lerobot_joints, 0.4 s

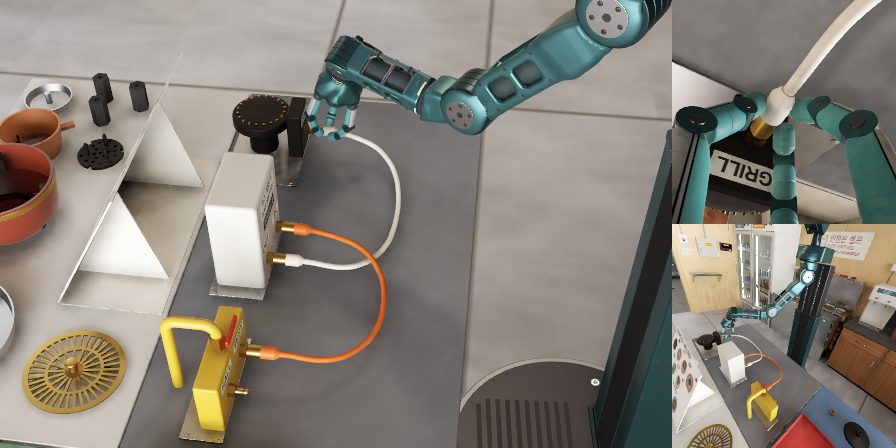R joints 32 33 61 -32 -67 -106, 535 -331 865, 25 -2 -97, 10 99 1, 18, tips 0 -24 156, 12 7 153, -12 7 152. Torso joints 733. Base. Camera 363 1192 2070, 8 -72 -69, -100 -8 -3
{"j1.pos": 32.4, "j2.pos": 33.4, "j3.pos": 61.2, "j4.pos": -31.8, "j5.pos": -66.9, "j6.pos": -105.7, "grip.pos": 12, "thumb_x.pos": 0.0, "thumb_y.pos": -24.0, "thumb_z.pos": 156.0, "index_x.pos": 12.0, "index_y.pos": 6.9, "index_z.pos": 153.1, "middle_x.pos": -11.8, "middle_y.pos": 6.8, "middle_z.pos": 152.4, "t1.pos": 732.7, "forward.pos": 0.0, "left.pos": 0.0, "turn_left.pos": 0.0}

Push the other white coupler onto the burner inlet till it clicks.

{"j1.pos": 31.7, "j2.pos": 35.9, "j3.pos": 56.5, "j4.pos": -32.7, "j5.pos": -64.6, "j6.pos": -103.9, "grip.pos": 2, "thumb_x.pos": 0.0, "thumb_y.pos": 0.3, "thumb_z.pos": 146.0, "index_x.pos": 8.9, "index_y.pos": 4.9, "index_z.pos": 151.1, "middle_x.pos": -8.7, "middle_y.pos": 4.8, "middle_z.pos": 152.3, "t1.pos": 732.6, "forward.pos": 0.1, "left.pos": 0.0, "turn_left.pos": 0.0}
